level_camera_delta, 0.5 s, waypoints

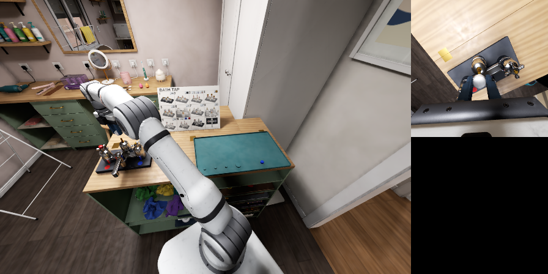R -461 476 556, 2 100 0, 96 -2 -29, 26. Base. Head -31 43. Camera 657, 0 68 74, 100 0 0

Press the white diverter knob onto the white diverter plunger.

R500503500500500500490 B500500500 E501500
